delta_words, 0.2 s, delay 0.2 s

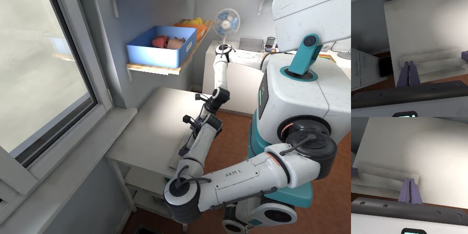R 79 673 678, -44 89 14, 31 1 95, 4. L 13 673 506, -42 89 18, 39 0 92, 4. Base. Camera 1545, -2 66 75, 100 2 0

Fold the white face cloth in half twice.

R left 43 up 40 away 16 tipaway 1 tipleft 1 close 4 L left 47 up 40 away 17 tipaway 1 tipleft 1 close 4 B500500500
